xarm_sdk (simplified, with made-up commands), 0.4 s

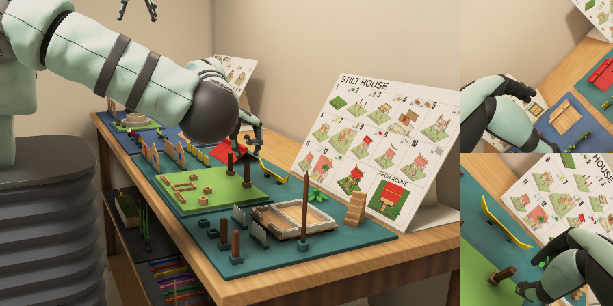R 505 -53 111, 3 -3 -100, 100 -5 3, 17, tips 13 19 105, 13 60 105, 5 37 62. L 375 417 410, -1 0 -100, -100 0 1, 81, tips 13 10 103, 18 -89 104, 3 -90 105. Base. Camera 77 -902 388, 40 87 -28, 91 -41 0
right.set_servo_cartesian([504.8, -53.4, 111.5, 178.1, 1.8, 86.9])
right.set_gripper_position(179)
right.move_thumb(12.9, 18.8, 104.5)
right.move_index(12.6, 60.3, 105.4)
right.move_middle(5.3, 36.5, 62.0)
left.set_servo_cartesian([375.5, 417.2, 409.9, 179.7, -0.2, -90.0])
left.set_gripper_position(850)
left.move_thumb(12.7, 10.3, 103.3)
left.move_index(17.8, -89.0, 104.3)
left.move_middle(3.4, -89.5, 105.3)
base.move(0.0, 0.0, 0.0)

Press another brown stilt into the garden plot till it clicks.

right.set_servo_cartesian([470.0, -102.6, 113.2, 178.1, 1.8, 87.4])
right.set_gripper_position(164)
right.move_thumb(12.9, 19.8, 104.5)
right.move_index(12.6, 59.3, 105.4)
right.move_middle(5.2, 36.6, 62.2)
left.set_servo_cartesian([375.1, 416.9, 410.2, 179.7, -0.1, -90.0])
base.move(0.0, 0.1, 0.0)
